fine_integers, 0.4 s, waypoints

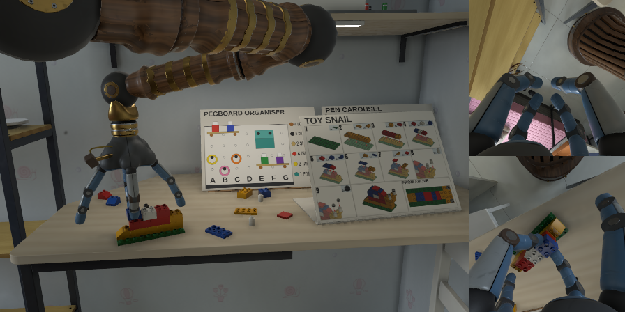R 480 -115 72, -2 -2 -100, 85 53 -3, 25, tips 0 -22 177, 116 0 177, 0 22 177, -116 0 177. L 387 428 295, 0 0 -100, 0 -100 0, 30, tips 0 25 178, 25 0 178, 0 -25 178, -25 0 178. Camera -227 -487 374, 96 17 -23, 17 -99 -2
47989,-11501,7176,-15169,-27407,458,2504,0,-2239,17743,11601,-7,17734,15,2226,17735,-11594,38,17659,38651,42831,29463,-31390,68,-23,2960,0,2451,17847,2471,2,17833,0,-2469,17833,-2473,3,17838

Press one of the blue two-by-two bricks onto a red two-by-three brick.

48253,-11712,6808,-15171,-27406,454,1057,0,-214,16554,11629,-7,17694,15,-566,16053,-11585,38,17661,38662,42839,29455,-31391,70,-25,2989,0,2455,17846,2507,-5,17849,0,-2506,17849,-2508,-4,17854
